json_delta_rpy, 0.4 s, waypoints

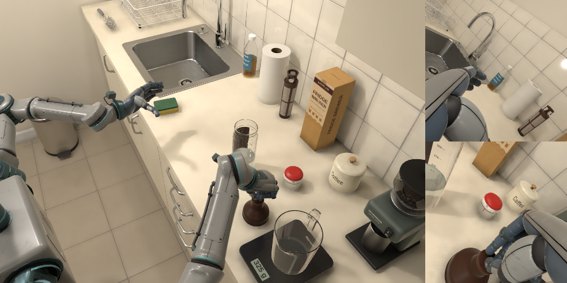R 657 -216 106, -1 -1 -100, 100 -8 -1, 0, tips 16 43 122, 24 59 122, 6 52 123, -9 31 78, -19 32 71. L 599 219 213, 81 -56 -15, -57 -82 0, 93, tips 15 34 107, 21 -127 102, 4 -128 106, -12 -128 103, -31 -122 80. Camera 216 -614 916, 41 58 -71, 81 -58 0

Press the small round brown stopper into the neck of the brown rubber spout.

{"right": {"position": {"x": 0.3, "y": 0.9, "z": -11.3}, "rotation": {"roll": 0.1, "pitch": -0.2, "yaw": 0.2}, "grip": 0.01, "thumb": {"thumb_x": 1.0, "thumb_y": 14.3, "thumb_z": -6.1}, "index": {"index_x": -0.9, "index_y": -2.3, "index_z": -0.3}, "middle": {"middle_x": -1.0, "middle_y": -7.9, "middle_z": -4.0}, "ring": {"ring_x": 0.2, "ring_y": -1.1, "ring_z": -4.1}, "little": {"little_x": 1.4, "little_y": -1.1, "little_z": -4.3}}, "left": {"position": {"x": -0.9, "y": -0.3, "z": 0.9}, "rotation": {"roll": 0.0, "pitch": -0.1, "yaw": -0.3}, "thumb": {"thumb_x": 0.0, "thumb_y": 0.1, "thumb_z": -0.1}, "index": {"index_x": -0.1, "index_y": 0.6, "index_z": 0.3}, "little": {"little_x": 0.4, "little_y": 0.3, "little_z": -0.3}}}
